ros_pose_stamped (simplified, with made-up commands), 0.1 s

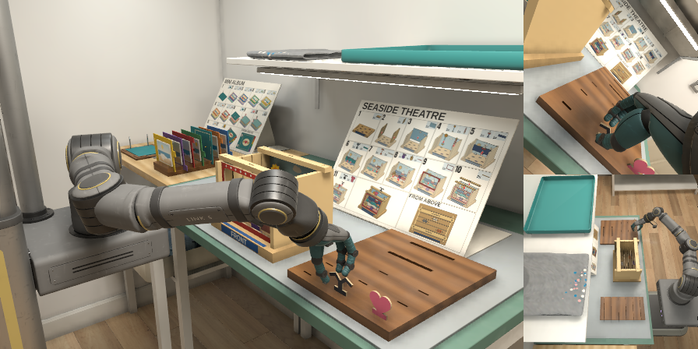R 299 -503 55, 14 0 -99, 99 0 14, 23, tips 13 21 105, 18 57 105, 3 57 105. Base. Camera -195 -1004 445, 55 78 -29, 82 -58 -2
pose: {position: {x: 0.2985, y: -0.5034, z: 0.0554}, orientation: {x: 0.704, y: 0.707, z: 0.051, w: 0.051}}
gripper: {position: 0.0232}
thumb: {thumb_x: 0.0129, thumb_y: 0.0213, thumb_z: 0.1046}
index: {index_x: 0.0176, index_y: 0.0569, index_z: 0.1052}
middle: {middle_x: 0.0033, middle_y: 0.0573, middle_z: 0.1054}
base: {forward: 0.0000, left: 0.0000, turn_left: 0.000}

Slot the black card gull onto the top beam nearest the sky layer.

pose: {position: {x: 0.2985, y: -0.5034, z: 0.0556}, orientation: {x: 0.704, y: 0.707, z: 0.051, w: 0.051}}
gripper: {position: 0.0081}
thumb: {thumb_x: 0.0139, thumb_y: 0.0363, thumb_z: 0.1036}
index: {index_x: 0.0176, index_y: 0.0489, index_z: 0.1052}
middle: {middle_x: 0.0033, middle_y: 0.0473, middle_z: 0.1054}
